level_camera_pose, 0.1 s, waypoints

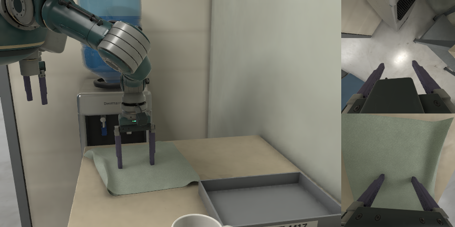R -97 395 819, 0 100 0, -97 0 -24, 78. L -483 293 1127, 0 100 0, 81 0 -58, 80. Camera 409, 0 30 96, 100 0 0
R476599455500600500403500476078 L379573532500600500581500442080

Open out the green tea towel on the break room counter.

R466600454500600500403500476078
